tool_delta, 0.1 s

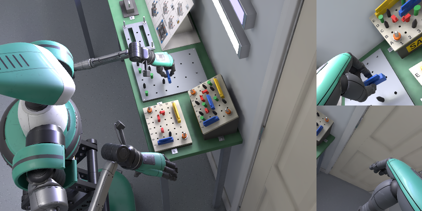R -70 1312 603, 0 100 0, 99 0 14, 96, tips 15 -12 123, 21 106 124, 4 106 125, -13 107 122, -28 104 102. L -26 1566 1178, 12 99 3, -96 13 -24, 1, tips 15 -35 124, 16 -57 125, 7 -44 64, -10 -41 57, -22 -41 52. Base. Camera 1652, -4 84 55, 100 4 0

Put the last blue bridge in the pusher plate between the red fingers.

R500500500t500500500 L565520498500501500499t501490497i501510497m500499499r500500500l500500500
